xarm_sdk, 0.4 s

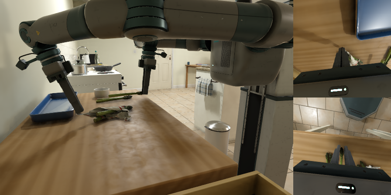R 459 -127 48, 13 3 -99, -15 99 1, 17. L 712 154 57, -34 -7 -94, 20 -98 0, 2. Base. Camera 539 742 235, -10 -96 -24, -99 11 -2
right.set_servo_cartesian([458.6, -126.9, 47.9, 179.5, 7.5, -171.4])
right.set_gripper_position(113)
left.set_servo_cartesian([712.3, 153.6, 56.6, -179.7, 20.3, 11.7])
left.set_gripper_position(11)
base.move(0.0, 0.0, 0.0)

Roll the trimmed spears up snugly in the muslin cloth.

right.set_servo_cartesian([505.5, -125.4, 37.2, 179.4, 7.3, -172.6])
right.set_gripper_position(97)
left.set_servo_cartesian([712.3, 153.6, 56.7, -179.8, 20.3, 11.7])
left.set_gripper_position(14)
